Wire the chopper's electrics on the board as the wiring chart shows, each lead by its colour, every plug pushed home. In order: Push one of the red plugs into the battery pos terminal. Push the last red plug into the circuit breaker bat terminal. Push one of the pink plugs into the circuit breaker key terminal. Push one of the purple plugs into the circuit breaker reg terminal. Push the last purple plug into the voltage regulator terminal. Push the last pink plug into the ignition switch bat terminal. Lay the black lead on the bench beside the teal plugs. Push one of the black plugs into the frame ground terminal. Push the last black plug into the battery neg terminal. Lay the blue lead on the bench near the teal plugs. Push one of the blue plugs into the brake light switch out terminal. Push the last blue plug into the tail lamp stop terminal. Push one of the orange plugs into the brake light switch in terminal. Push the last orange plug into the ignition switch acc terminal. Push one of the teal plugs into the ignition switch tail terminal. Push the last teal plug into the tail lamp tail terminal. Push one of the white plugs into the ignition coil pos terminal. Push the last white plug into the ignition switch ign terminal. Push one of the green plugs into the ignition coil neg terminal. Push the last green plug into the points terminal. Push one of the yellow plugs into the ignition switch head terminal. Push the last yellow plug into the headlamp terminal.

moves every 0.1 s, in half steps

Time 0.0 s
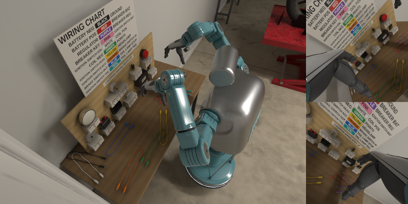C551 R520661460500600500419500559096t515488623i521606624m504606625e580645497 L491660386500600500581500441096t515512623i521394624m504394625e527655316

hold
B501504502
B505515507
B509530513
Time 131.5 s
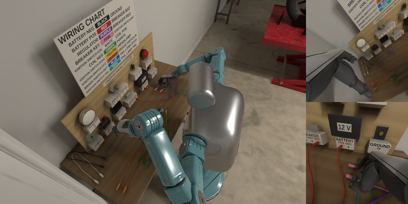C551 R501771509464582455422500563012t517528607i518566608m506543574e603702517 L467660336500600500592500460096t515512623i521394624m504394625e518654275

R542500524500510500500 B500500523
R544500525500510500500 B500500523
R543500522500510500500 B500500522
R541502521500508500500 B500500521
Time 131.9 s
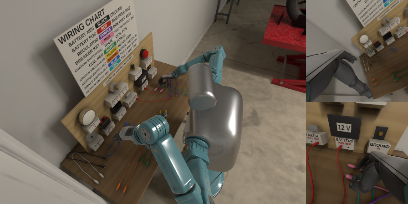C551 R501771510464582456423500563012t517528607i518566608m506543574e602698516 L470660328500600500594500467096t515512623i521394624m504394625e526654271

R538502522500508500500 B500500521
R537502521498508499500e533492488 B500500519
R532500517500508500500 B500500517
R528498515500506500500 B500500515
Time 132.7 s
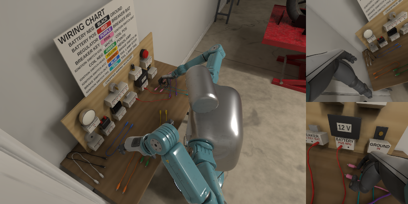C551 R501771509464582455422500563012t517528607i518566608m506543574e599695515 L476660319500600500597500475096t515512623i521394624m504394625e536654267

hold
hold
hold
R497502498
R494504494
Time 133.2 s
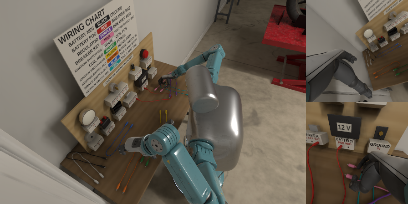C551 R501771509464582456422500563012t517528607i518566608m506543574e599695515 L476660318500600500597500476096t515512623i521394624m504394625e536654267

R492510490500502500500
R490514489
R489516488500502500500
R490520486500504500500
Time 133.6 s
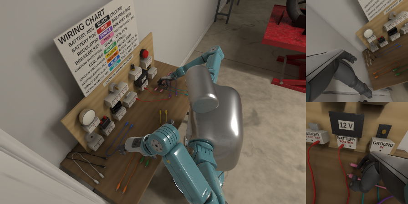C551 R499774507463582456423500564012t517528607i518566608m506543574e598699515 L476660318500600500597500476096t515512623i521394624m504394625e537654267

R490524489
R494524494500502500500
R498526499
R501524498
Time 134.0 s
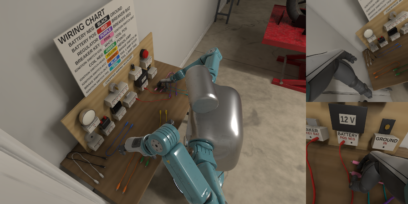C551 R498779506462582457424500565012t517528607i518566608m506543574e596702516 L476660318500600500597500476096t515512623i521394624m504394625e537654267

R501518498
R502510501
R502508501m500500501
R502506501
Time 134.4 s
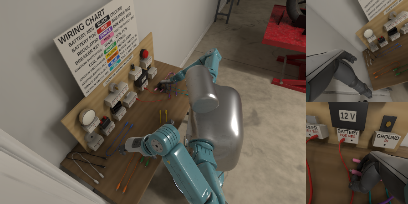C551 R498781506462582457424500565013t518527607i518566608m506543573e595704516 L476660318500600500597500476096t515512623i521394624m504394625e536654267

hold
Rm500500502
Rt499501500
hold
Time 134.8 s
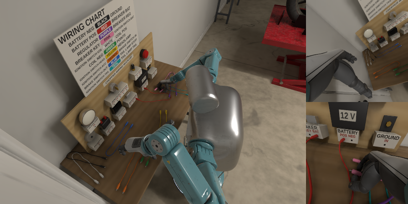C551 R498781506462582457424500565013t518527606i518566608m506543573e595703516 L476660318500600500597500476096t515512623i521394624m504394625e536654267

hold
Ri500499500m499500503
Rt499506500i500495500m500500502
Rm500500501
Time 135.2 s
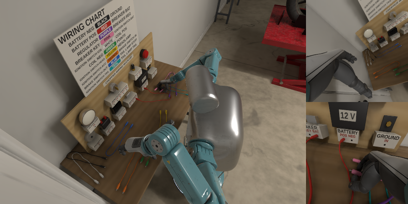C551 R498781506463582457424500565011t518528607i518565608m506543574e595703516 L476660318500600500597500476096t515512623i521394624m504394625e536654267

Rt500505500i501495500
Ri501495500
Ri500495500
Rt499503499i500495500
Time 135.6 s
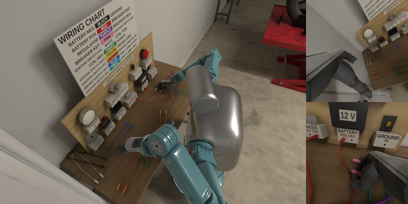C551 R498781505463582457424500565005t519531607i518558608m506543573e595703516 L476660318500600500597500476096t515512623i521394624m504394625e536654267

Rt499498499i501495500
Ri500498500
Rt499503499i500498499m500500501
Rt500507498i501496497m500500498
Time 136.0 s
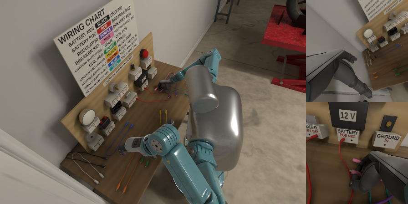C551 R497781506462582457424500565004t518530606i519555608m506543573e595704516 L476660318500600500597500476096t515512623i521394624m504394625e537654267

Rt500509497i501494496m500500497
Rt500508497i501494497m500500497
Rm500500497
Rm500500497
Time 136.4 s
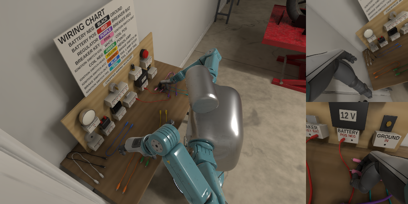C551 R498782505462582457424500565001t519533606i519556607m506544569e595704516 L476660318500600500597500476096t515512623i521394624m504394625e537654267

Rt499507497i501493497m500500497
hold
Rt500508497m500500497
hold
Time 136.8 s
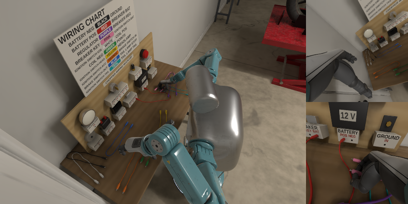C551 R498781505462582457424500565001t518534606i519556608m507544566e595704516 L476660318500600500597500476096t515512623i521394624m504394625e537654267

hold
R501490503m500501498
R501472503500502500500
R499452497498506499500t500507497
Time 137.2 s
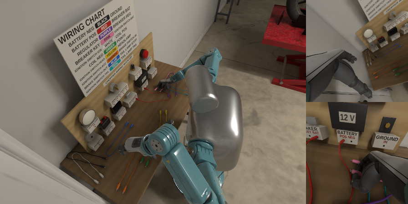C551 R498780506462582457425500566001t518534607i519556608m507544564e596703516 L476660318500600500597500476096t515512623i521394624m504394625e536654267

R496440488495512497500t500504498i501495498
R481438467494518494500i501496498
R467440444493522493500i501495498m500500501
R459450430492524495500t500505497i501494497
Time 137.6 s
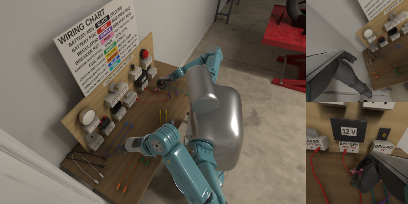C551 R494766499460582458434505575002t518534607i519556609m507545563e596701516 L476660318500600500597500476096t515512623i521394624m504394625e537654267

R458464424492524495500t501506497i501493496m500500499
R458470424492522495500t501507497m500500499
R457474426493522493500i502492496
R458480431493526493500t501508496
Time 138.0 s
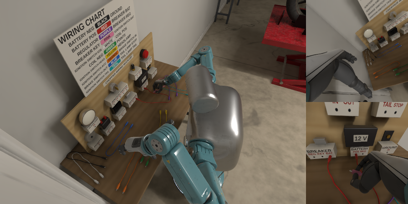C551 R485759483456581460447513584001t517534607i519556608m507545563e579701520 L476660318500600500597500476096t515512623i521394624m504394625e537654267

R460488440496528495500e370486501
R465498450505528496500
R470504460514530497500i500492495
R476508464517530499500
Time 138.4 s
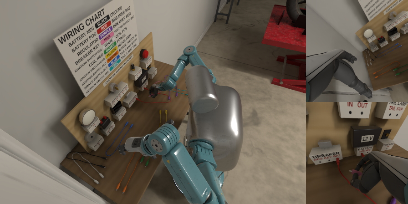C551 R477758473452583472467512594001t517534607i519556608m507545563e551698518 L476660318500600500597500476096t515512623i521394624m504394625e537654267

R479508466519530500500
R478510467520530498500
R476512471520528498500e390508434
R475516475520528498500t501507497i501493496e401500429
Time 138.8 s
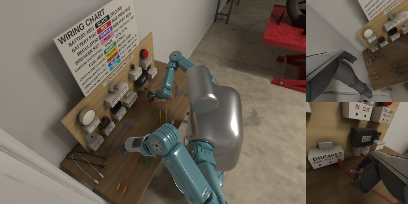C551 R472760467448585495487499599001t517534607i519556608m507545563e526700507 L476660318500600500597500476096t515512623i521394624m504394625e537654267

R475516480520530498500t501504498i501495498e413498424
R474516481520530498500t501503498i501496498e423500424
R473518483519528500500m500500501e433500423
R473516486519528500500m500500502e442500424
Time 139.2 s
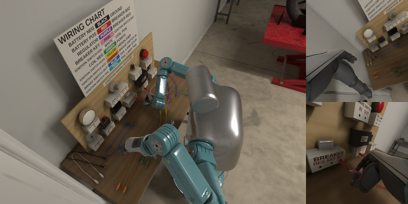C551 R467764464450585518509484598001t518534607i519556608m507545563e509700491 L476660318500600500597500476096t515512623i521394624m504394625e536654267

R474514489520528498500e450494422
R473514490518528497500e455494418
R470514491519530500500t500504498e461496419
R468512494519530500500t500503499e467504421
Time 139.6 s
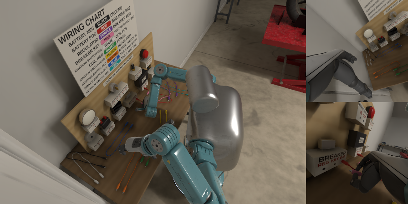C551 R461767462457581540529471591001t518534607i519556608m507545565e499700474 L476660318500600500597500476096t515512623i521394624m504394625e537654267

R468510499517528499500e475508426
R468504502515524498500
R467502503513520498500e487512445
R466500509507512500500
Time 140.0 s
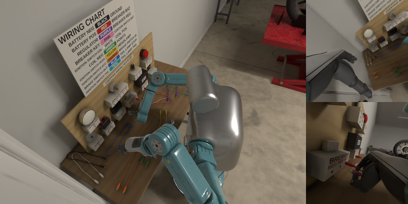C551 R455768463467576556545460580002t518534607i519556608m507545565e495702460 L476660318500600500597500476096t515512623i521394624m504394625e537654267

R468498513
R482498510
hold
hold
